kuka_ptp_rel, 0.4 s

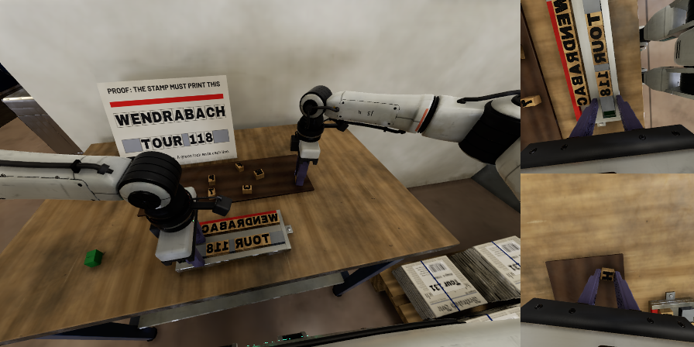R joints 93 33 -100 81 -86 82 -32, 534 -192 31, 0 0 -100, -98 19 0, 32. L joints 96 36 -102 128 88 -81 5, 326 117 33, 1 2 -100, -100 -6 -1, 44. Torso joints 355. Base. Camera 150 -10 465, 69 -9 -72, -12 -99 0

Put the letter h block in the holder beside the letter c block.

R: PTP_REL {A1 0.55, A2 0.09, A3 0.28, A4 0.16, A5 0.33, A6 0.63, A7 0.03}
R: GRIP(22.1)
L: PTP_REL {A1 0.62, A2 0.11, A3 0.65, A4 0.16, A5 0.99, A6 -0.51, A7 -0.06}
L: GRIP(37.1)
